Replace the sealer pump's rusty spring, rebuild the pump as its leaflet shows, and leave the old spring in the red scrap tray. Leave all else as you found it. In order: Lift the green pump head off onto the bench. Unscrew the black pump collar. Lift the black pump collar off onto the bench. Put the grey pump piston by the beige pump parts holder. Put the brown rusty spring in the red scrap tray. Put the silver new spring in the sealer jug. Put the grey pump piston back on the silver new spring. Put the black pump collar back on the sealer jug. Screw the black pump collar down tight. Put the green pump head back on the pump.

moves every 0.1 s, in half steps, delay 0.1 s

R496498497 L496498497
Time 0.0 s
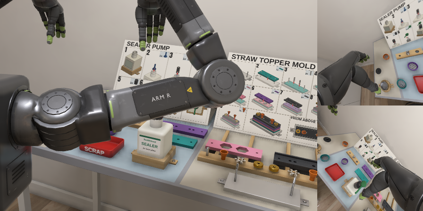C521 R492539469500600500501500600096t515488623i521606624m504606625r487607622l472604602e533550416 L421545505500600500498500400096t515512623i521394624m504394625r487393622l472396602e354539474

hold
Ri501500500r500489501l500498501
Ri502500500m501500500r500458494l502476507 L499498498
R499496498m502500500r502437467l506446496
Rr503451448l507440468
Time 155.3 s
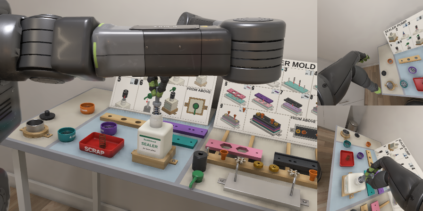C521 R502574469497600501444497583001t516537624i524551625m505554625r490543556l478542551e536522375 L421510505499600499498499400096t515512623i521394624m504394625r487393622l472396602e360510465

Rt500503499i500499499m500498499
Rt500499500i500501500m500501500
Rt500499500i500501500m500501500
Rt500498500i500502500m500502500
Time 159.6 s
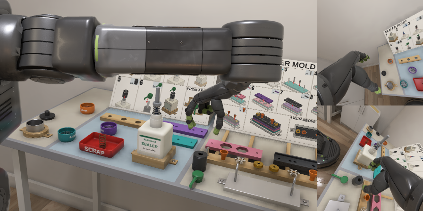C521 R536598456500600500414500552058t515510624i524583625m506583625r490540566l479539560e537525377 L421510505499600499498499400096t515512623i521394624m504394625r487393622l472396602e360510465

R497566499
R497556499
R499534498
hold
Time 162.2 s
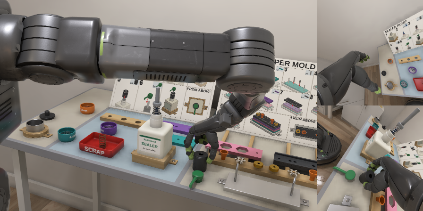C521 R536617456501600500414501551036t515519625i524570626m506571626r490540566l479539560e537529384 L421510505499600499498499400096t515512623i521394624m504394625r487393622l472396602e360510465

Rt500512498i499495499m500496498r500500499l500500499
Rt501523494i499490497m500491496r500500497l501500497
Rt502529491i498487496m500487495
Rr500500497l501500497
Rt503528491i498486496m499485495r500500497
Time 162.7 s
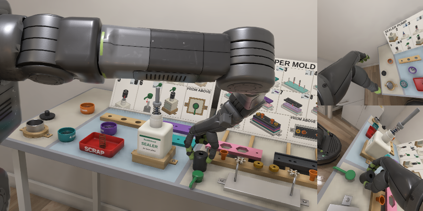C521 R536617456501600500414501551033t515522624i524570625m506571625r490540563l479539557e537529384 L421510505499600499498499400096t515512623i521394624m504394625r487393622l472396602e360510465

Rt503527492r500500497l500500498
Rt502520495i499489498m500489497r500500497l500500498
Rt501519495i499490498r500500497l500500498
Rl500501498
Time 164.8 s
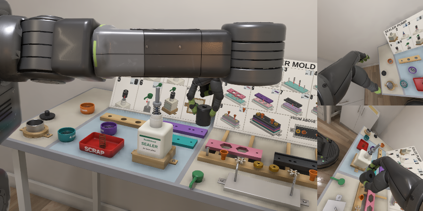C521 R534577457501600500414501552033t516522624i524570625m506571625r490543556l478541551e536523374 L421510505499600499498499400096t515512623i521394624m504394625r487393622l472396602e360510465

R471410509498504501500
R465418511500504500500
R459436512500504500500
R454454515501504502500
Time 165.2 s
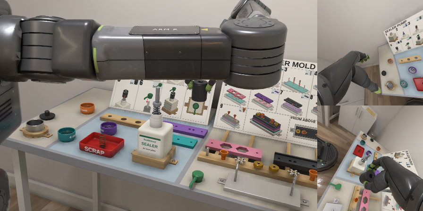C521 R529560459501600500416501554033t516522624i524570625m506571625r490543556l478541551e536523375 L421510505499600499498499400096t515512623i521394624m504394625r487393622l472396602e360510465

R445468520501506502500
R437476526500506500500
R431482527500506500500
R429488528500506500500
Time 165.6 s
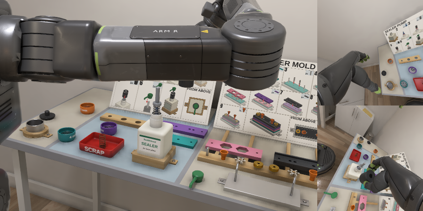C521 R518554463500600500418500557033t516522624i524570625m506571625r490543556l478541551e537525379 L421510505499600499498499400096t515512623i521394624m504394625r487393622l472396602e360510465

R438494524
R446500522
R455514517
R465524514
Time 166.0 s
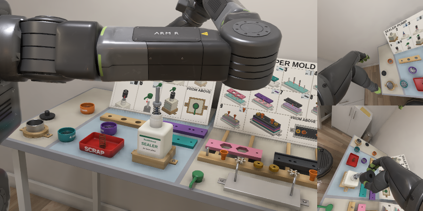C521 R506554468500600500419501559033t516522624i524570625m506571625r490543556l478541551e537526384 L421510505499600499498499400096t515512623i521394624m504394625r487393622l472396602e360510465

R477520508
hold
hold
hold
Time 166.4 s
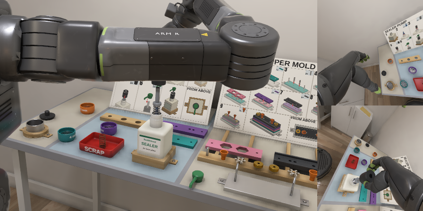C521 R502558470500600500419500559033t516522624i524570625m506571625r490543556l478541551e537527385 L421510505499600499498499400096t515512623i521394624m504394625r487393622l472396602e360510465

hold
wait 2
R498502496
R498506496501500502500
R496510497
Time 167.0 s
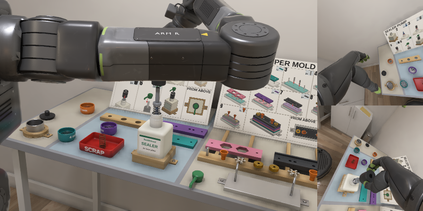C521 R503558470500600500419500559033t516522624i524570625m506571625r490543556l478541551e537526384 L421510505499600499498499400096t515512623i521394624m504394625r487393622l472396602e360510465

R496510497
R496510497
R498510496
R499510498
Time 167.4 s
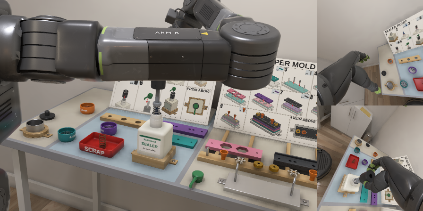C521 R502561469499600500419499559033t516522624i524570625m506571625r490543556l478541551e537526383 L421510505499600499498499400096t515512623i521394624m504394625r487393622l472396602e360510465

R499510498
R497510499
R496510497
R497508499
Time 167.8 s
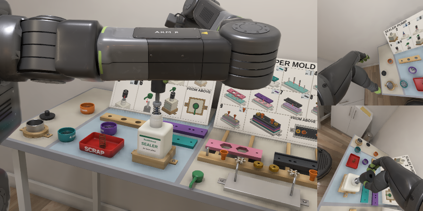C521 R502564469499600500419499559033t516522624i524570625m506571625r490543556l478541551e537526383 L421510505499600499498499400096t515512623i521394624m504394625r487393622l472396602e360510465

R499508498
R499510498
R499510498
R497510499
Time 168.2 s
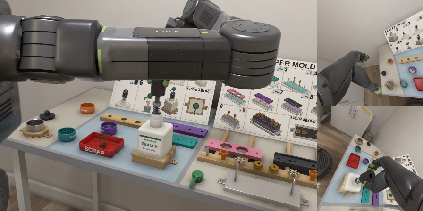C521 R503566469499600500419499559033t516522624i524570625m506571625r490543556l478541551e537526382 L421510505499600499498499400096t515512623i521394624m504394625r487393622l472396602e360510465

R497510499
R496510497
R497510499
R497508499
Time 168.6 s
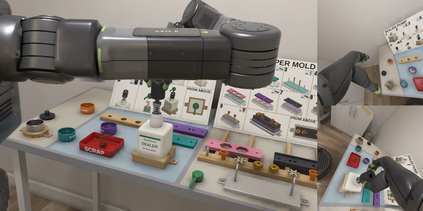C521 R502569469499600500419499559033t516522624i524570625m506571625r490543556l478541551e537526382 L421510505499600499498499400096t515512623i521394624m504394625r487393622l472396602e360510465

R497508499
R497508499
hold
hold
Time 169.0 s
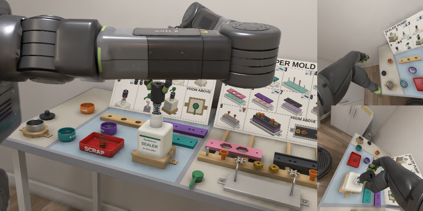C521 R502570469499600500419499559033t516522624i524570625m506571625r490543556l478541551e537526382 L421510505499600499498499400096t515512623i521394624m504394625r487393622l472396602e360510465

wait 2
R497500499
R497502499
R497504499
R497502499
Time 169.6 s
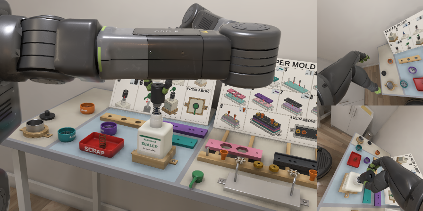C521 R502571469499600500419499559033t516522624i524570625m506571625r490543556l478541551e537526382 L421510505499600499498499400096t515512623i521394624m504394625r487393622l472396602e360510465

R497502499
R497502499
R497502499
R497502499
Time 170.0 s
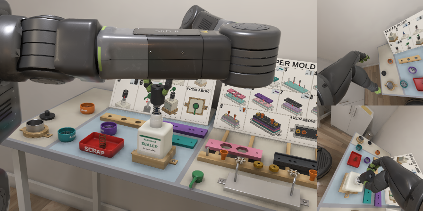C521 R502572469499600500419499559033t516522624i524570625m506571625r490543556l478541551e537526382 L421510505499600499498499400096t515512623i521394624m504394625r487393622l472396602e360510465

R498502496
R498502496
R499502498
R497502499
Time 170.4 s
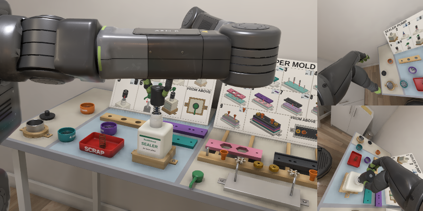C521 R502573469499600500419499559033t516522624i524570625m506571625r490543556l478541551e537525382 L421510505499600499498499400096t515512623i521394624m504394625r487393622l472396602e360510465

R497504499i498489497
hold
hold
hold
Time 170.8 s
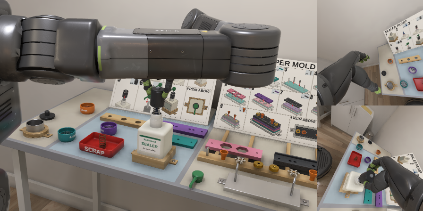C521 R502574469499600500419499559033t516522624i524569625m506571625r490543556l478541551e537526382 L421510505499600499498499400096t515512623i521394624m504394625r487393622l472396602e360510465

R497500499
R497504499
R497508499
R497510499
R497510499
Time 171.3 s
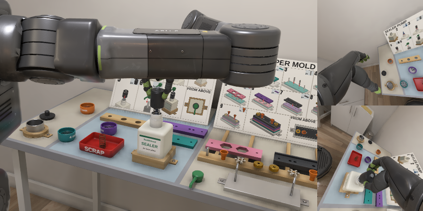C521 R502575469499600500419499559033t516522624i524569625m506571625r490543556l478541551e537526382 L421510505499600499498499400096t515512623i521394624m504394625r487393622l472396602e360510465

R499510498
R499510498
R499510498
R497508499
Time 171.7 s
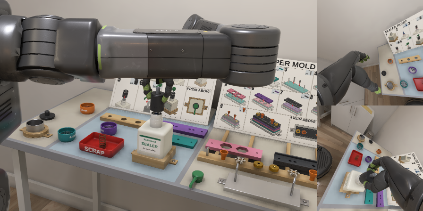C521 R502578469499600500419499559033t516522624i524569625m506571625r490543556l478541551e537526382 L421510505499600499498499400096t515512623i521394624m504394625r487393622l472396602e360510465

R497506499
R497504499
R497502499
R497502499
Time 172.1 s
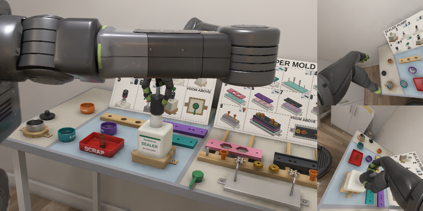C521 R502580469499600500419499559033t516522624i524569625m506571625r490543556l478541551e537526382 L421510505499600499498499400096t515512623i521394624m504394625r487393622l472396602e360510465

R497502499
R496502497
R497502499
R497502499
